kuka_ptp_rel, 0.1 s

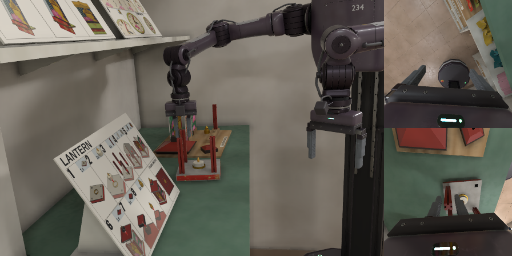R joints 78 64 -91 78 -77 -3 61, 496 -435 132, 1 0 -100, -68 73 0, 33. L joints 83 33 -92 89 -84 -6 145, 503 144 160, 0 0 -100, 0 -100 0, 110. Torso joints 829. Base. Camera 1336 541 479, -65 -72 -25, -73 68 -7

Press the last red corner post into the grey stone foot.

R: PTP_REL {A1 -0.22, A2 2.52, A3 0.26, A4 2.15, A5 -0.01, A6 -0.02, A7 -0.37}
L: PTP_REL {A1 0.01, A2 0.02, A3 0.01, A4 0.10, A5 -0.02, A6 -0.02, A7 0.07}
